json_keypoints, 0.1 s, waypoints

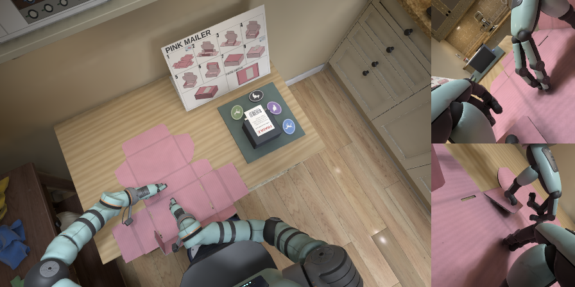R 337 66 886, -3 -1 -100, 98 18 -3, 81, tips 13 -11 103, 18 89 104, 4 90 105. L 450 102 897, 1 -26 -97, -3 97 -26, 20, tips 13 -17 91, 14 -62 92, 5 -37 62. Base. Camera 262 -54 1940, 24 -12 -96, -45 -89 0
{"right": {"points": [340.1, 67.3, 1005.6, 287.4, 56.9, 887.1, 386.3, 75.3, 884.3], "thumb": [12.9, -10.8, 103.2], "index": [18.0, 89.3, 104.1], "middle": [3.6, 90.2, 104.9]}, "left": {"points": [448.2, 133.0, 1012.6, 448.9, 121.4, 891.5, 450.2, 82.6, 901.9], "thumb": [13.5, -16.6, 90.9], "index": [13.6, -62.1, 91.7], "middle": [5.2, -36.7, 62.2]}, "base": [0.0, 0.0, 0.000]}

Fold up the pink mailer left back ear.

{"right": {"points": [342.0, 67.1, 999.7, 286.5, 56.3, 882.5, 385.3, 74.7, 877.2], "thumb": [12.4, -11.4, 102.7], "index": [17.8, 89.0, 104.3], "middle": [4.2, 84.0, 106.5]}, "left": {"points": [449.1, 134.2, 1012.8, 449.3, 122.2, 891.7, 450.8, 82.5, 902.6], "thumb": [13.0, -17.0, 90.8], "index": [13.3, -62.2, 91.7], "middle": [5.0, -37.1, 62.1]}, "base": [0.0, 0.7, 0.000]}
